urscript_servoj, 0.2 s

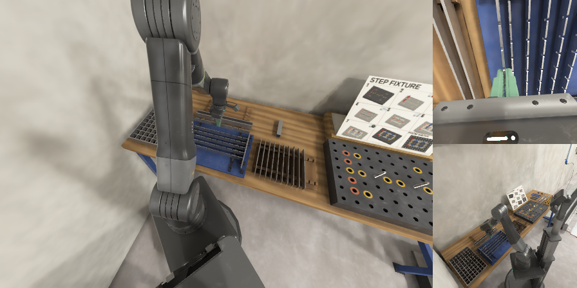R joints 41 38 95 1 47 99, 364 -345 71, 1 1 -100, -64 77 0, 2. Torso joints 480. Base. Head -32 54. Camera -107 -40 659, 50 -30 -81, -52 -85 0
servoj([0.7108, 0.6627, 1.6601, 0.0165, 0.8145, 1.7200])
rq_move(249)
set_torso([0.480])
set_base([0.000, 0.000, 0.0000])
set_head([-0.5510, 0.9477])

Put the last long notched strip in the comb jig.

servoj([0.6957, 0.5914, 1.7947, 0.0243, 0.7544, 1.7291])
rq_move(255)
